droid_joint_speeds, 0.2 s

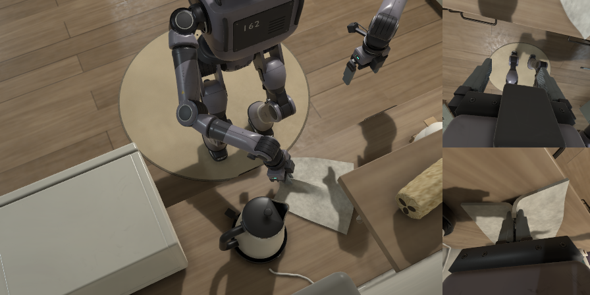R joints 63 20 -51 68 -119 81 165, 607 -130 850, 27 31 -91, -76 65 0, 8. L joints 122 34 -101 87 -64 98 -127, 458 184 1071, 0 0 -100, 0 -100 0, 94. Torso joints 319. Camera 979 -524 2121, -41 17 -90, 42 91 -2

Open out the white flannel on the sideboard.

[0.63, -0.36, -0.21, -0.60, 0.04, 0.82, -0.01, 0.94, 0.00, -0.01, 0.00, -0.01, 0.00, 0.00, 0.00, 0.00, 0.000]
